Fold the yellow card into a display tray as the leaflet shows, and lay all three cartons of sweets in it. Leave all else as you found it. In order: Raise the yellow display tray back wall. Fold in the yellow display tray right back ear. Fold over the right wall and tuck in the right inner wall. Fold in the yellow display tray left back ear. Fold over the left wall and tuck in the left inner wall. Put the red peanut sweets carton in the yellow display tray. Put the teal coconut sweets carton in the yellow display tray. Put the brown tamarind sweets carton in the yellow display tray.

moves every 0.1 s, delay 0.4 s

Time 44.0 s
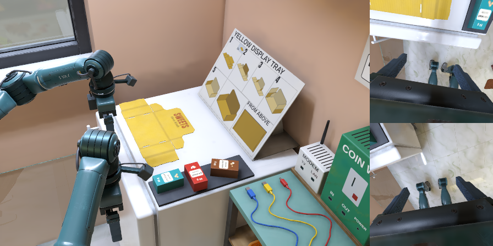C539 R464679387500600500529500404110e447657321 L447683470500600500529500404110e382659489

hold
R500498500 L500498500
R500491500e500491500 L500491500e500491500
R500483500e500482500 L500483500e500482500
R500475500e500476500 L500475500e500477500
R500472500e499475501 L500472500e501475499
R500473500e499475501 L500474500e501475499
R500477500e500477500 L500477500e500477500
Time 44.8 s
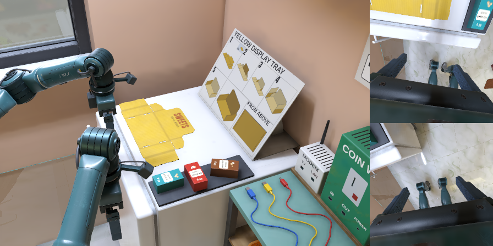C539 R464677387500600500529500404110e447656321 L447681470500600500529500404110e382658488

R500479500e500478500 L500478500e500478500
R500479500e500479500 L500479500e500479500
R500481500e500481499 L500482500e500481501
R500487500e501484498 L500488500e499484502
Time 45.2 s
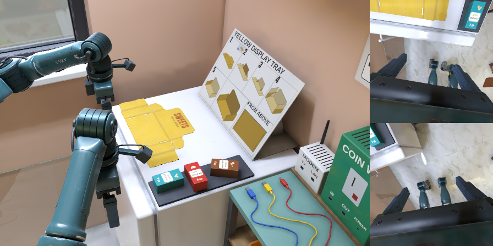C539 R463666387500600500529500404110e446645321 L446670470500600500529500404110e382648488

L500495500
hold
hold
hold
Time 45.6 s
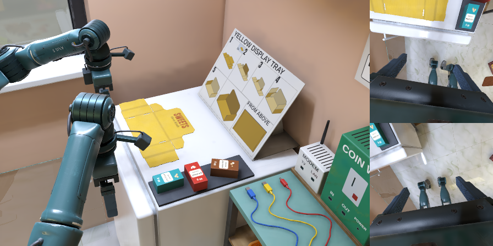C539 R464657387500600500529500404110e446637321 L447661470500600500529500404110e382639488

hold
B502501501
B508504506
B519510514
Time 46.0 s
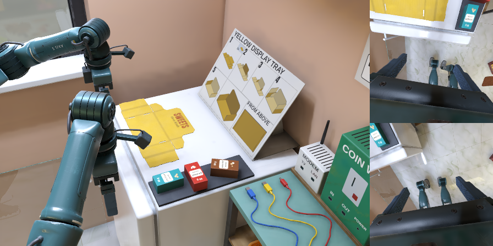C539 R464657387500600500529500404110e447635321 L447661470500600500529500404110e382637489

B531516524
B541522531
B549526537
B554529541
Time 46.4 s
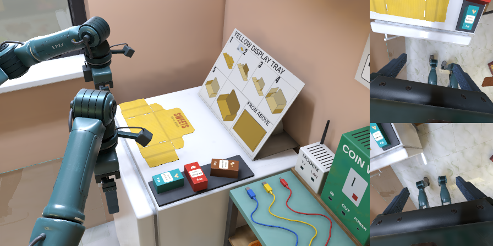C539 R465657389500600501530500405110e448635322 L447661472500600500530500405110e382637490

B558531545
B559533546
B558532544
B553529541
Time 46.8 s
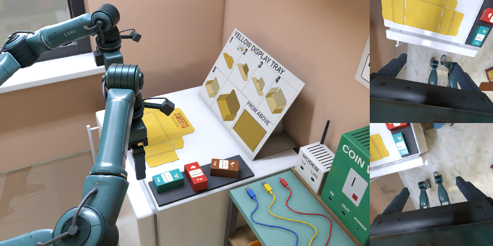C539 R476657415500600501539500408110e464635343 L451661496500600500539500408110e384637505

B547526537
B540521531
B531516523
B519510515
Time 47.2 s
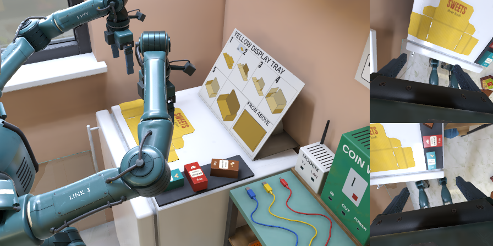C539 R488657453500600500551500414110e485635379 L452661529500600500550500414110e385637529

B508504507
hold
hold
hold
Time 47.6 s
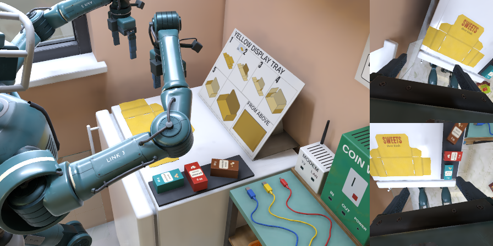C539 R493657477500600500558500418110e497635407 L451661551500600500557500418110e384637547

hold
hold
hold
R494513508502501497470e500497499 L509511496500493500500e503497498
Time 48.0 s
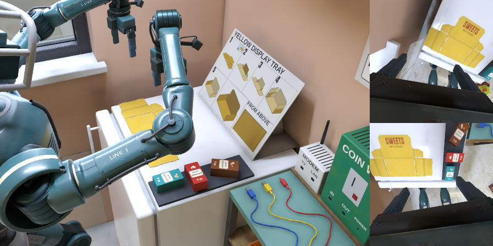C539 R493657478500600500558500419110e498635410 L450661551500600500558500418110e383637548

R488526516504503494500e499494499 L517523492500485501500e507495496
R486532520504503492500e497491500 L521529491500481501500e511496495
R486531519505503492500e495490503 L521528491500481501500e514502496
R485531520505503492500e495496508 L520528492500481500500e515507497
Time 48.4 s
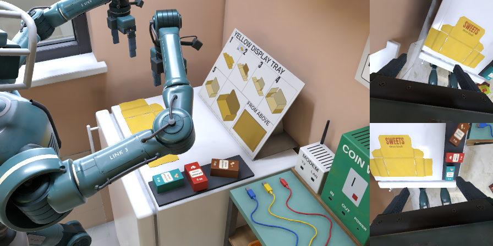C539 R493657478500600501558500419109e498635410 L451661551500600500559500419110e383637548

R486531520505503492500 L520529492501482500500
R487531520505503492500 L520529493501482500500
R487531520505503493500 L520528492500482501500
R487531520504503493500 L520528491500481501500
